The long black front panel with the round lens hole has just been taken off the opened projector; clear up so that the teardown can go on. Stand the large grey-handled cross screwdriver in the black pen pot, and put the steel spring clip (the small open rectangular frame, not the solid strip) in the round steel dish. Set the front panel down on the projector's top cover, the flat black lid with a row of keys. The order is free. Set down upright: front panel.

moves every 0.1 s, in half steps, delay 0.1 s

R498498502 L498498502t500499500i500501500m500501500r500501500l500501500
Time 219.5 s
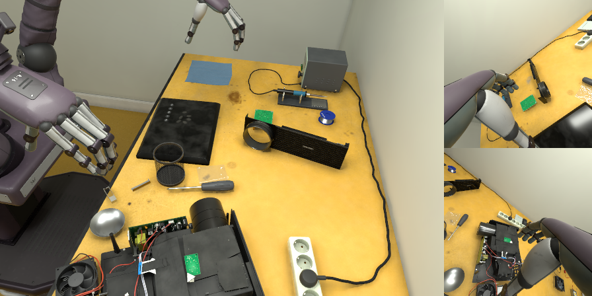C543 R444590344500600500599500483114t515476637i521609641m504609641r487610636l472611618e332551376 L497600463500600499401500517114t515524637i521391641m504391640r487390636l472389618e387553508

L504502499498496498500
L514508496495492497500t500497501i500501500r500501500l500502501
R498498500 L531520488491482493500i500503500m500503500r500503500
L546530481488474490500t500496502i500501500m500501500r500501500l500504502
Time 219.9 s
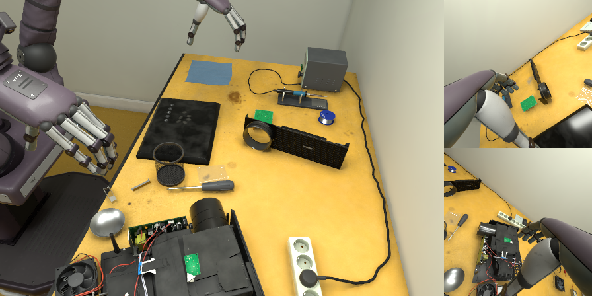C543 R444590344500600500599500483114t515476637i521609641m504609641r487610636l472611618e332551376 L500602462502600497401502513114t515522638i521393641m504392640r488392636l472391619e388554507

L557540478484466486500i500505500m500505500r500505500
L565546475481462482500t500493502i500502500m500501500r500506500l500503501
L567550474479460481500t500484503i500507501m500503500
L567552472479460481500t500497500i500505500m500505500r500505500l500504500
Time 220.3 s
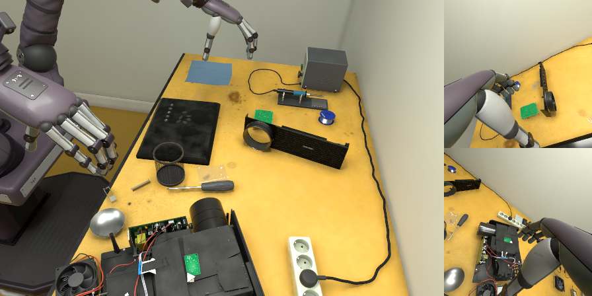C543 R444590343500600500599500483114t515476637i521609641m504609641r487610636l472611618e332551376 L511609457512599489401511491100t515512641i521397641m504395640r488398636l472395621e393556500

L565552473479460481500t500501499r500505500l500505500
L565552471481460482500t500503498i500503499m500505500r500505500l500504500
L565552471479458483500t500499499i500504500m500505500r500505500l500504500
L564550469479458481500t500498499i500505500m500505500r500505500l500504500
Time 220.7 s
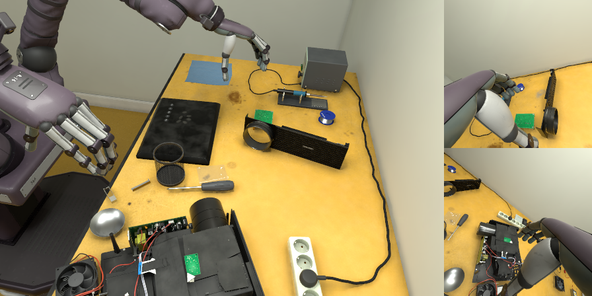C543 R444590343500600500599500483114t515476637i521609641m504609641r487610636l472611618e332551376 L522617452523596482406517469094t515511640i521403640m504402640r488404636l472401621e397558493

L565550471479458481500t500496500i500505500m500505500r500505500l500504500
L565548473481458480500t500495500i500505500m500505500r500505500l500504500
L567548472481458480500t500494500i500505500m500505500r500505500l500504500
L568550470479458481500t499495500i500505500m500505500r500505500l500504500
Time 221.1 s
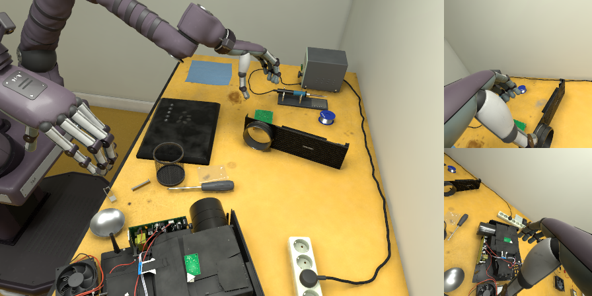C543 R444590343500600500599500483114t515476637i521609641m504609641r487610636l472611618e332551376 L534626447538590479419521445082t516506640i521410641m504409640r488410636l472407621e403565478

L570552468479458481500t499495500i500505500m500505500r500505500l500504500
L570552468479458481500t500495500i500505500m500505500r500505500l500504500
L568550470481460482500t500496500i500505500m500505500r500505500l500504500
L565548471481462482500t500496500i500505500m500505500r500505500l500504500
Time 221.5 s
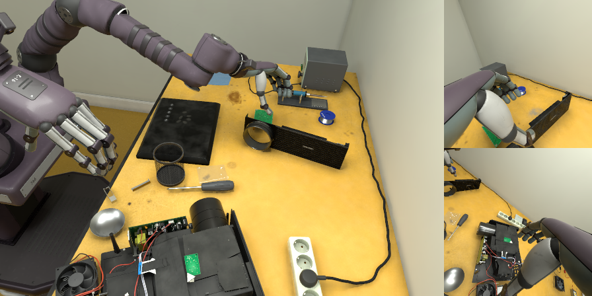C543 R444590343500600500599500483114t515476637i521609641m504609641r487610636l472611618e332551376 L547634441552583480437521425069t515500640i521416641m504415640r488417636l472412621e411579465

L555542476484468484500t500497500i500505500m500505500r500503500l500504500
L542534480486474488500t500497500i500503500m500504500l500504500
L525520488491484491500t500496500i500503500m500501500
Lt501485499i500508499m500504499
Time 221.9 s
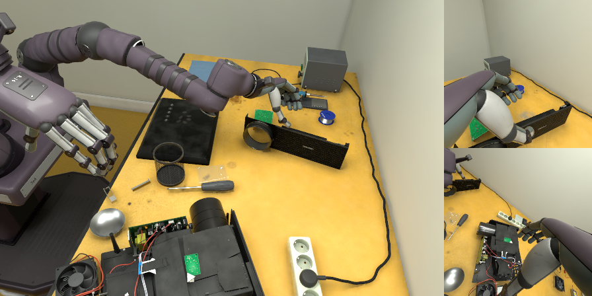C543 R444590343500600500599500483114t515476637i521609641m504609641r487610636l472611618e332551376 L557641437562577483454517413059t515495640i521422641m504421641r488421636l472417621e421599458

L502502502500496498500t500496500i500503500m500502500
Lt500504500i500497500m499500500
Lm500498500
Lm500499500
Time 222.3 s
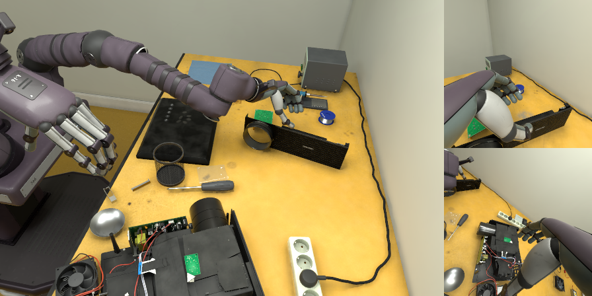C543 R444590343500600500599500483114t515476637i521609641m504609641r487610636l472611618e332551376 L558642437563576484457517411054t515492640i521423640m504422640r488421636l472418621e423604457

L498500502t500502500
L502512500
L506526499
L508546499
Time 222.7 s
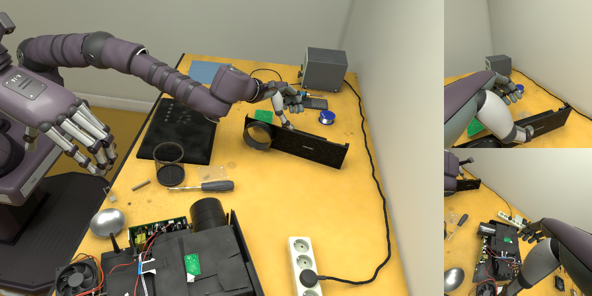C543 R444590343500600500599500483114t515476637i521609641m504609641r487610636l472611618e332551376 L558644436563576484457517412058t515495640i521422640m504422640r488421636l472418621e424606457

L510556499t500493500i500507500m500507500r500507500l500507500
L510560497t500489500i500512500m500512500r500512500l500512500
L509556495t500490500i500511500m500512500r500512500l500512500
L508542497t500494500i500505500m500505500r500505500l500505500
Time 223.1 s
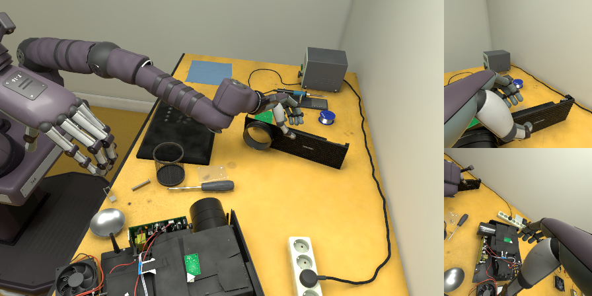C543 R444590343500600500599500483114t515476637i521609641m504609641r487610636l472611618e332551376 L561653435563576484457517412037t515485640i521433640m504433640r488432636l472430621e426614457

L504528499t500497500i500504500m500504500r500505500l500505500
L500512500t500496500i500503500m500503500
L498504502i500503500
hold
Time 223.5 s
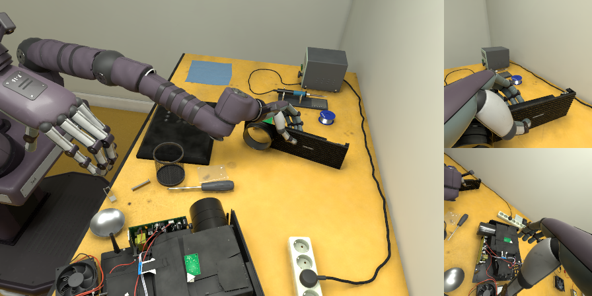C543 R444590343500600500599500483114t515476637i521609641m504609641r487610636l472611618e332551376 L561657435563576484457517412029t515481640i521437640m504437640r488437636l472434621e427618457

Lt500492498i500505499m500503499r500506500l500506500
Lt500496500i500504500m500505500r500505500
Lt500497500i500504500r500505500l500506500
Lt500498501i500503501m500504501r500505500l500506500
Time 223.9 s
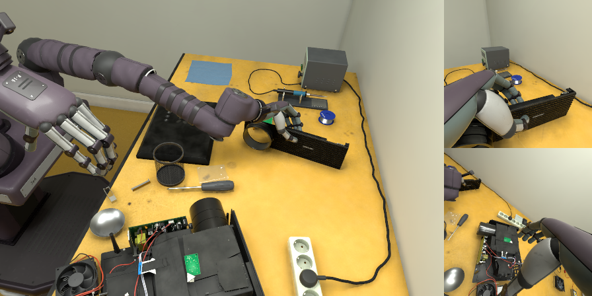C543 R444590343500600500599500483114t515476637i521609641m504609641r487610636l472611618e332551376 L561657435563576484457517412019t515475639i521441640m504441640r488442636l472440621e427618457

Lt500497500i500504500m500504500r500505500l500506500
Lt500496500i500505500m500505500r500505500l500506500
Lt500496500i500505500m500505500r500505500l500506500
Lt500496500i500505500m500505500r500505500
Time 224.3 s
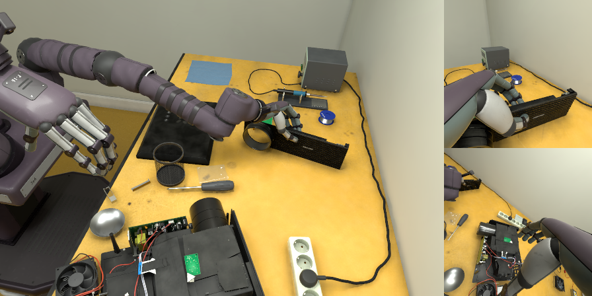C543 R444590343500600500599500483114t515476637i521609641m504609641r487610636l472611618e332551376 L561657435563576484457517412009t516471639i521447641m504448641r488449636l472449621e427618457

Lt499501500i500500499m500505500r500505500
Li500499500m500505500
L498498502500502500500t500492498i500505498m500501499r500502500l500501500
Lt501482496i499511497m500501498
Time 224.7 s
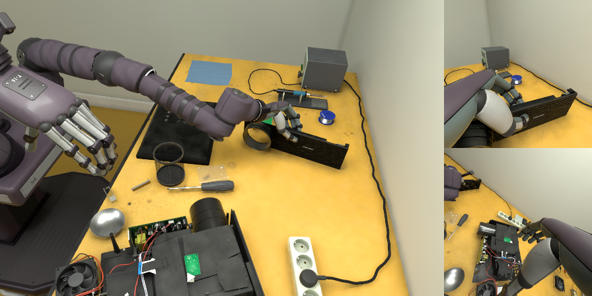C543 R444590343500600500599500483114t515476637i521609641m504609641r487610636l472611618e332551376 L561657435563576484457517412007t515472640i521447641m504453641r488454636l472451621e427618457

Lt502476492i499514494m500503497
Li499511495m500505497r501504498
Li499511495m500507497r501505497l500502500
Lt501480493
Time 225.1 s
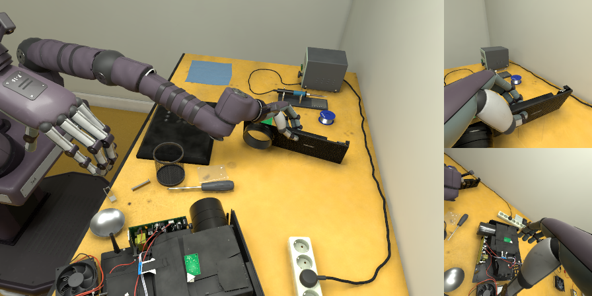C543 R444590343500600500599500483114t515476637i521609641m504609641r487610636l472611618e332551376 L561657435563576483456517412000t516467639i521451640m504453639r488454636l472452621e427618457

L497496505t500486496i499507498m501504499r500502499
L495494505
hold
hold
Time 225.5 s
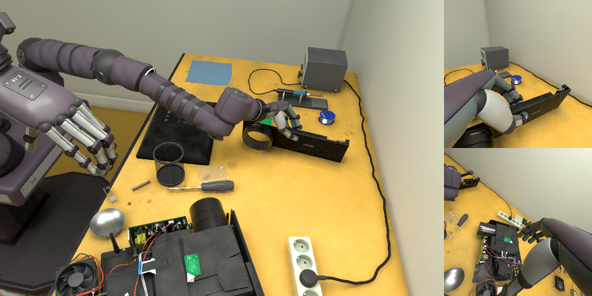C543 R444590343500600500599500483114t515476637i521609641m504609641r487610636l472611618e332551376 L561657435563576483456517412000t516467639i521451640m505453640r487455636l472453621e427617457

hold
hold
L495486505
L493472505
L485452506500502500500
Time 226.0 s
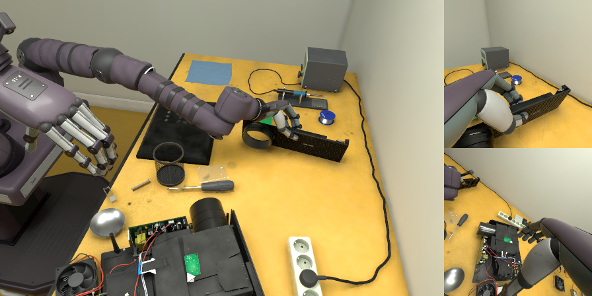C543 R444590343500600500599500483114t515476637i521609641m504609641r487610636l472611618e332551376 L561656435563576483456517412000t516467639i521451641m505453640r487455636l472453621e426615457

L477444507500506500500
L460444516500514500500t500484495i499508497m500504498r501502499
L445454522500520500500t500480493i499510495m500505497r501503499
L426468531500528500500t500478492i499511495
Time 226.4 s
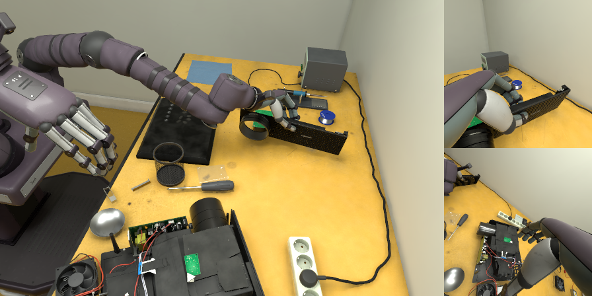C543 R444590343500600500599500483114t515476637i521609641m504609641r487610636l472611618e332551376 L557648436562576480452518414000t516467639i521451641m504453640r488455636l472453621e422604456

L412480537500534500500e401390470
L401492542498540502500e389426443
L394494547498544502500
L392490548498544502500
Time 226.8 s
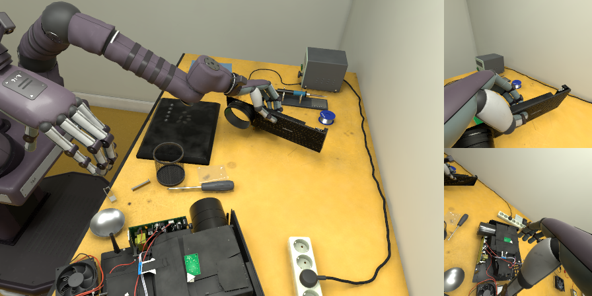C543 R444590343500600500599500483114t515476637i521609641m504609641r487610636l472611618e332551376 L540645442556576466432517428000t516467639i521452640m504453639r488455636l472454621e401584447

L394484547500544500500
L397480545500544500500
L399484545500546500500e458484486
L399488543500546500500e469468506
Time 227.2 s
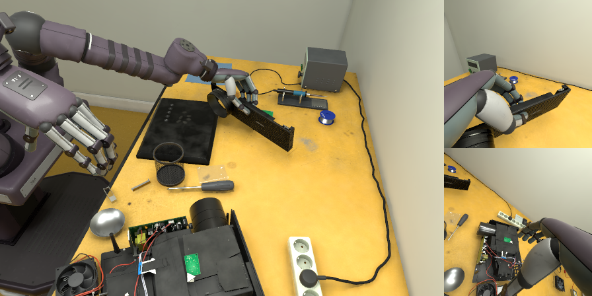C543 R444590343500600500599500483114t515476637i521609641m504609641r487610636l472611618e332551376 L522643448545576453416517448000t516467639i521452640m504453639r488455636l472454621e388585437

L399490543500548500500e477458521
L397492543498548500500e485450536
L397496543498548502500e492446546
L395502543500548502500e497446553
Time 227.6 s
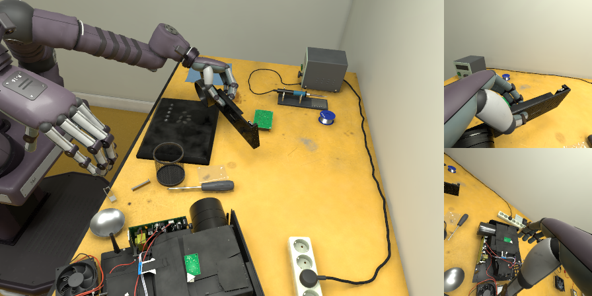C543 R444590343500600500599500483114t515476637i521609641m504609641r487610636l472611618e332551376 L506641454533576443407518469000t516467639i521452640m504453639r488455636l472454621e384580439

L395508543500550502500e504448556
L399510541500548500500e508454559
L405510540498546500500e514460559
L420508534498540502500e516468552
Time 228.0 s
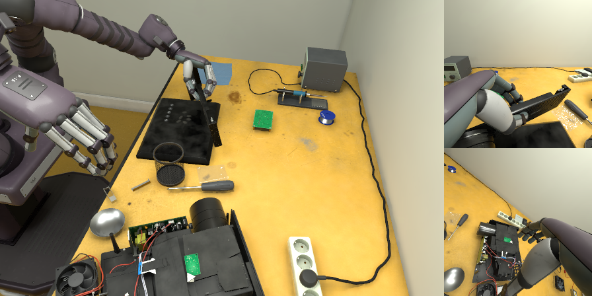C543 R444590343500600500599500483114t515476637i521609641m504609641r487610636l472611618e332551376 L487642460516576437402518496000t516467639i521452640m504453639r488455636l472454621e384571447

L439506527500532502500
L462502518500522502500
hold
hold
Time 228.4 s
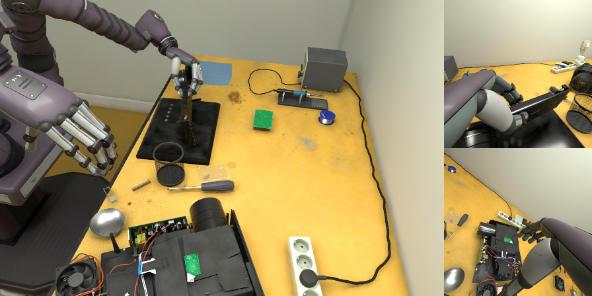C543 R444590343500600500599500483114t515476637i521609641m504609641r487610636l472611618e332551376 L477643464505576435402517513000t516467639i521452640m504453639r488455636l472454621e385567454

L498500502
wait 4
L500500500
hold
hold
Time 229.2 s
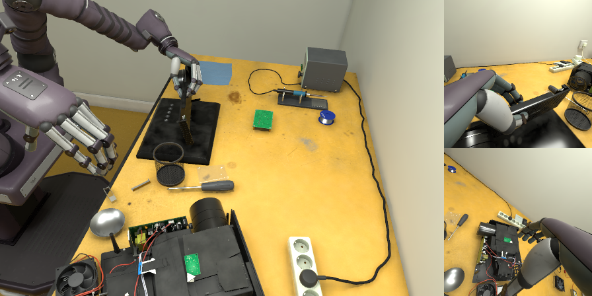C543 R444590343500600500599500483114t515476637i521609641m504609641r487610636l472611618e332551376 L476643465504576435402517514000t516467639i521452640m504453639r488455636l472454621e386566455

hold
L498504502501504504500
L496512503499508510500
L496522503501512518500
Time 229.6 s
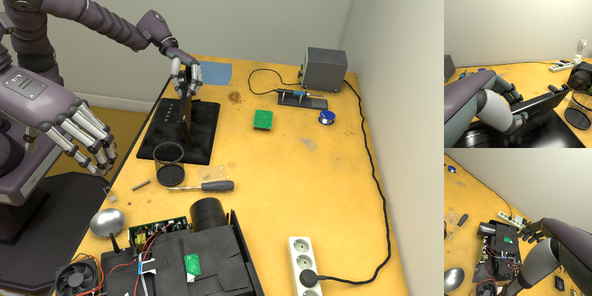C543 R444590343500600500599500483114t515476637i521609641m504609641r487610636l472611618e332551376 L476644464502576435402516515000t516467639i521452640m504453639r488455636l472454621e386566455

L498530502499514522500
L498532502499514522500
L499530504501512518500
L499522504e527514504
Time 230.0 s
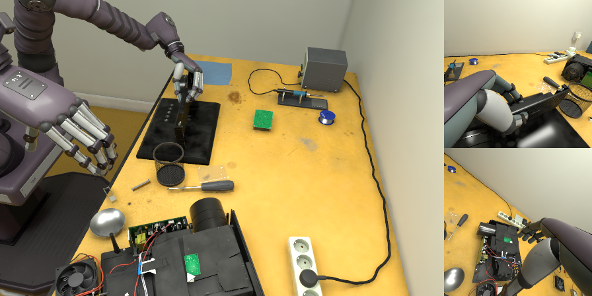C543 R444590343500600500599500483114t515476637i521609641m504609641r487610636l472611618e332551376 L475649464488575435403503523000t516467639i521452640m504453639r488455636l472454621e392567459

L498514502
L498508500
Lt499483494i499507497m500503499
Lt500494499i500502499m500501500r500501500
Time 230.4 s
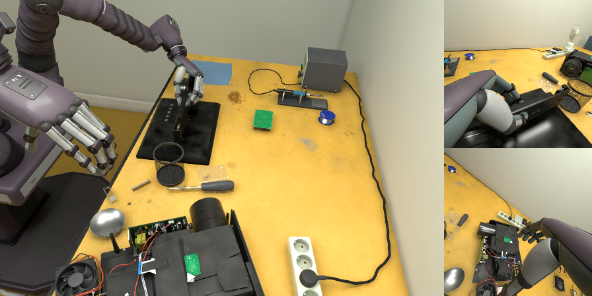C543 R444590343500600500599500483114t515476637i521609641m504609641r487610636l472611618e332551376 L475652465484575436403500525000t516467639i521452640m504453639r488455636l472454621e395569459

Lt500501500i500499500m500499500r500499500l500499500
Lt500503500i500497500m500497500r500497500l500496500
Lt500504500i500495500m500495500r500495500l500494500
Lt500516500i500483500m500485500r500481500l500482500
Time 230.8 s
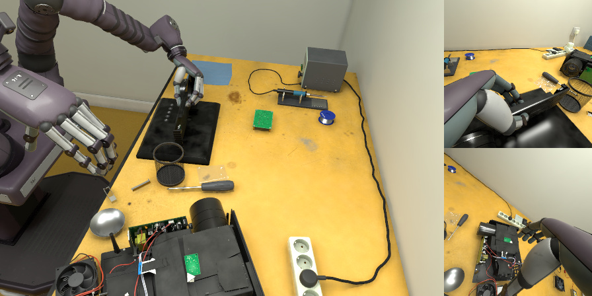C543 R444590343500600500599500483114t515476637i521609641m504609641r487610636l472611618e332551376 L475652465484575436403500525005t516470640i521449640m504451640r488453636l472451621e395569459

Lt500520500i501473499m500481500r500477500l500477500
Li500481500m500484501
Li499493500m500489501r500489500l500490500
Ll500494500
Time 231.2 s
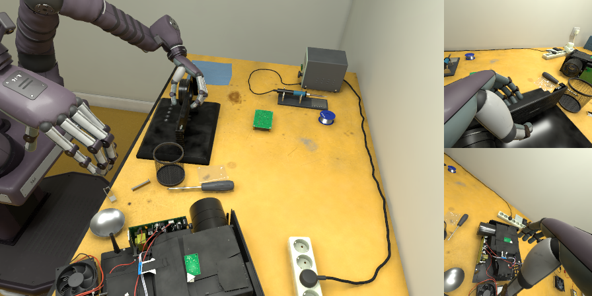C543 R444590343500600500599500483114t515476637i521609641m504609641r487610636l472611618e332551376 L475652465484575436403500525048t516490640i522424640m504430640r488429636l472427621e395569459

Lm500497500
hold
hold
L501486504
L501470508
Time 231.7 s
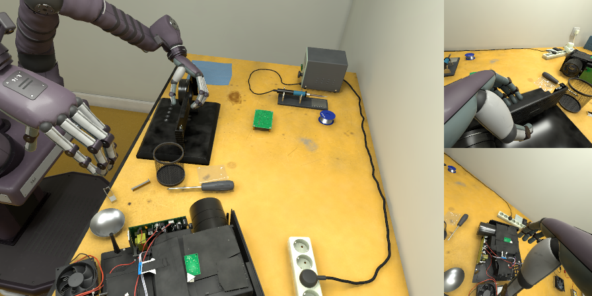C543 R444590343500600500599500483114t515476637i521609641m504609641r487610636l472611618e332551376 L475652465484575436403500525050t516491640i521425640m504426641r488425636l472423621e395569459

L504446516
L505432518e484482514
L506420515500504498500e482482513
L507420505501510496500m500499500
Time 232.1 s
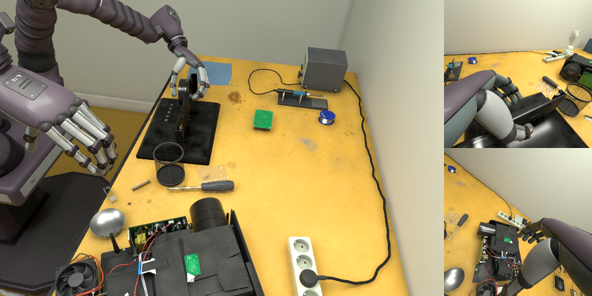C543 R444590343500600500599500483114t515476637i521609641m504609641r487610636l472611618e332551376 L476642467484575436403501525050t516491640i521425640m504426641r488425636l472423621e392566461

L512428484503518490500
L517438465504526485500r500499500l500499500
L524446444505534479500
L529452433507538477500e510506497
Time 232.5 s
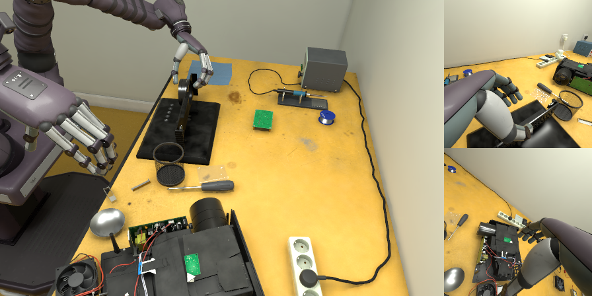C543 R444590343500600500599500483114t515476637i521609641m504609641r487610636l472611618e332551376 L479631463481578440408507538051t515491640i521425640m504425641r488424636l472422621e391564463

L528458427508540475500e513512492
L526464426507540475500e517514492
L527474423507540475500e521518493
L529482421507540475500e527522492
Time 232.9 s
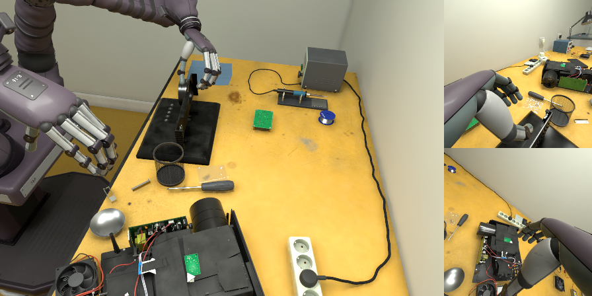C543 R444590343500600500599500483114t515476637i521609641m504609641r487610636l472611618e332551376 L483625452480583448419516557051t515491640i521425640m504425641r488424636l472422621e392566462

L531490419507542475500e531528490
L529494419507542475500
L527496419507540475500
L525498420507540475500
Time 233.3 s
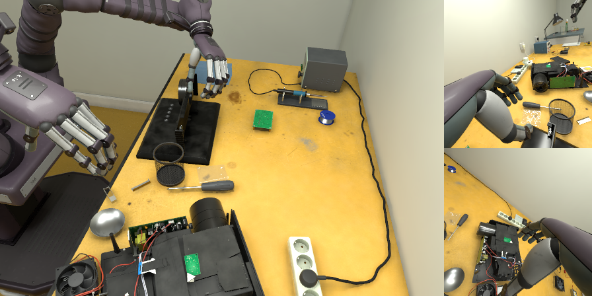C543 R444590343500600500599500483114t515476637i521609641m504609641r487610636l472611618e332551376 L489624438480588457439524576051t515491640i521425640m504425641r488424636l472422621e397570460

L525498420507540475500
L527500419507540475500
L527506421507540475500
L527518423507536477500e546556485
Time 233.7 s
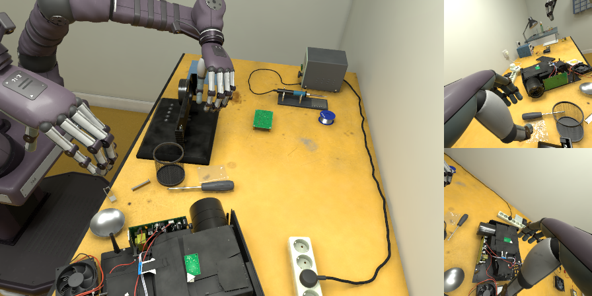C543 R444590343500600500599500483114t515476637i521609641m504609641r487610636l472611618e332551376 L494624425484592465463527589051t515491640i521425640m504425641r488424636l472422621e403576459

L526542428505532479500
L526568430504528483500
L523590434504522485500
L522606438502520488500
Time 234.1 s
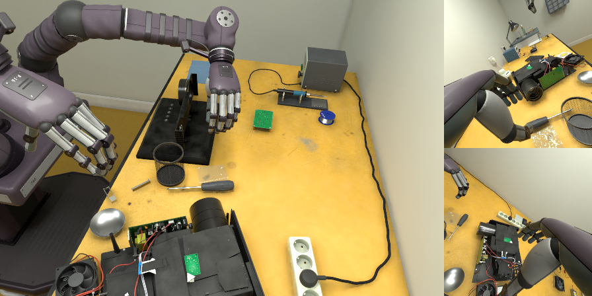C543 R444590343500600500599500483114t515476637i521609641m504609641r487610636l472611618e332551376 L499633412489595471484527595051t515491640i521425640m504425641r488424636l472422621e411585456

L518608441503516490500
L516604445503516490500
L516586455501512492500
L513566466501510492500
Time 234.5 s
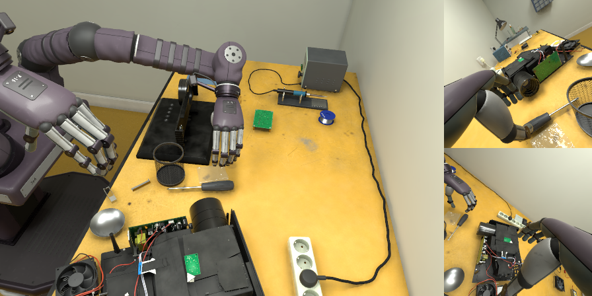C543 R444590343500600500599500483114t515476637i521609641m504609641r487610636l472611618e332551376 L503651402492596475495525597051t515491640i521425640m504425641r488424636l472422621e417597454

L510538482
L503516492
hold
hold
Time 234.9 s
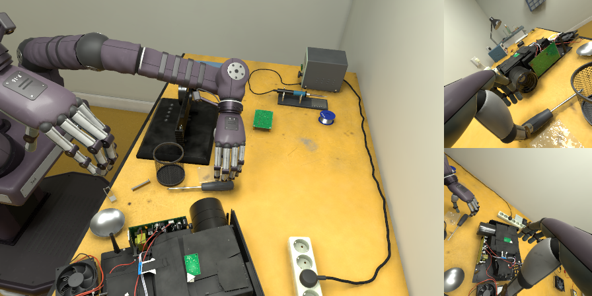C543 R444590343500600500599500483114t515476637i521609641m504609641r487610636l472611618e332551376 L504658399493597475499525597051t515491640i521425640m504425641r488424636l472422621e420604453

hold
hold
hold
hold
L499496504
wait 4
L498510500
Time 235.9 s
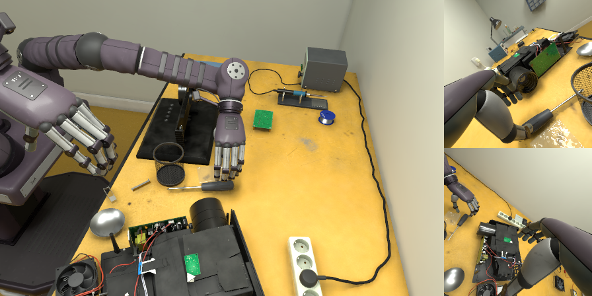C543 R444590343500600500599500483114t515476637i521609641m504609641r487610636l472611618e332551376 L504658399494597475499525597051t515491640i521425640m504425641r488424636l472422621e420604453

L498524500
L500542500e509526493
L502552502t500497500i500503500m500504500r500504500l500503500e509534491
L500556502t500495500i500502500m500501500e509532491
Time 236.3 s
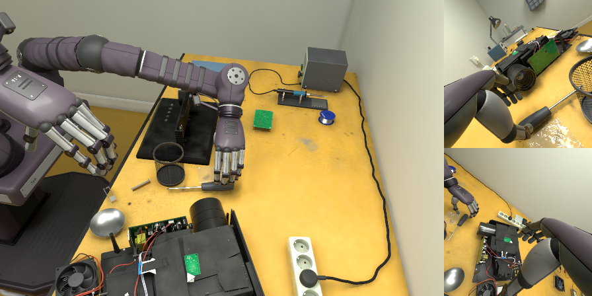C543 R444590343500600500599500483114t515476637i521609641m504609641r487610636l472611618e332551376 L505664399493597475499525597049t516490640i521426640m504426641r488425636l472422621e421607452

L498554500i500504500m500504500r500504500l500504500
L498540500t500496500i500502500m500501500
L498528502t499500500m500502500
Lt500496499i500503499m500503499r500506500l500506500
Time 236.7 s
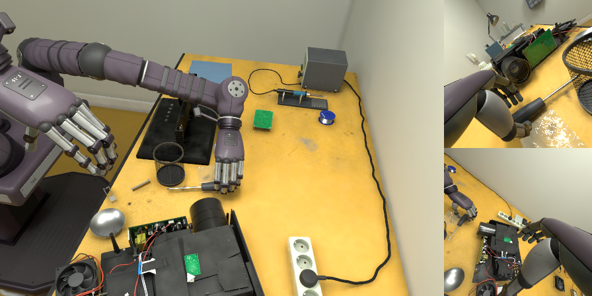C543 R444590343500600500599500483114t515476637i521609641m504609641r487610636l472611618e332551376 L505672398494597475499525597042t515486640i521429640m504429641r488429636l472426621e421611451

L498504502t500501500i500500501m500501500r499500500l500500499
Lr500498500
Lt500496500i500504500m500504500r500505500l500505500
Lt500496500i500506499m500505500r500505500l500505500
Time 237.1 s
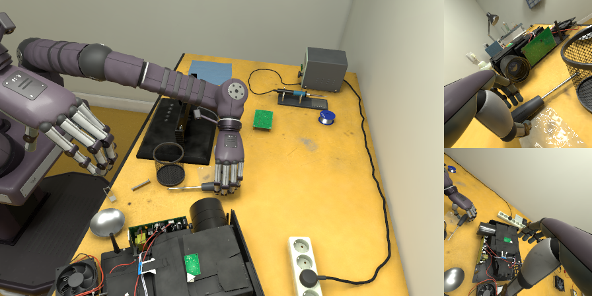C543 R444590343500600500599500483114t515476637i521609641m504609641r487610636l472611618e332550376 L505672398494597475499525597040t515485639i521430641m504430640r487430636l472427620e421611451

Lt500496500i500506500m500505500r500506500l500505500
Lt500496500i500504500m500504500r500506500l500505500
L498498502i500504500m500505500
Lt500496500i500505500m500505500r500506500l500505500
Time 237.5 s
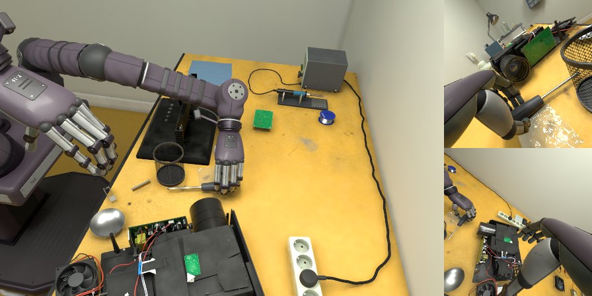C543 R444590343500600500599500483114t515476637i521609641m504609641r487610636l472611618e332551376 L505672398494597475499525597028t515480639i521437641m504437640r487439636l472436621e421611451

Lt500501500i501500500m500505500r500506500l500505500
Lt500495499i500502499m500501499r500503500
Lt500486498i500507498m500503499r500503499
Lt501479495i499510497m500504498l500501500
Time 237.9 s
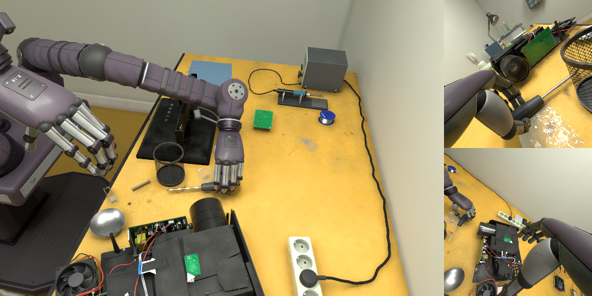C543 R444590343500600500599500483114t515476637i521609641m504609641r487610636l472611618e332550376 L505672398494597475499525597025t516480640i521439640m504440640r487443637l472441621e421611451

Lt501479495i499511497m500505498r501503498
Lm500506498r501504498l500501500
Lt500480495i499512496
L498490502r500503499
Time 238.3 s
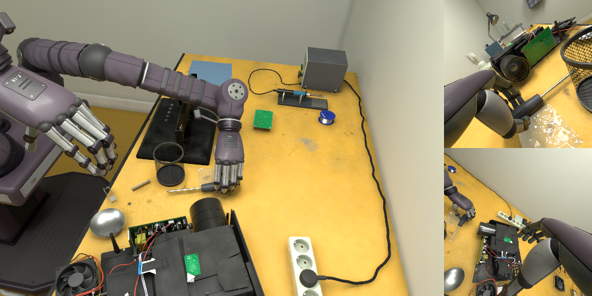C543 R444590343500600500599500483114t515476637i521609641m504609641r487610636l472611618e332551376 L505672398494597475499525597022t517477639i521439641m504440640r487443636l472442621e421611451

L498474502
L498450500
L496424501
L494406503500502498500
